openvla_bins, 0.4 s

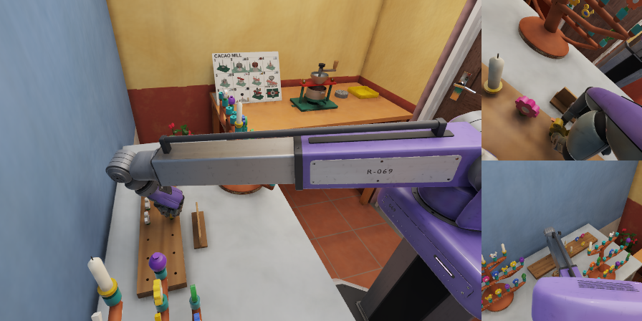R -218 164 795, -16 81 57, 95 -3 31, 0, tips 15 39 120, 16 63 122, 7 32 75, -8 28 68, -17 30 59. Base. Camera 1468, 4 -80 -60

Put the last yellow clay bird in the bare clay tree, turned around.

134 103 117 128 124 128 1 128 128 128 128 128 128 128 128 126 128 128 126 128 129 127 128 128 128
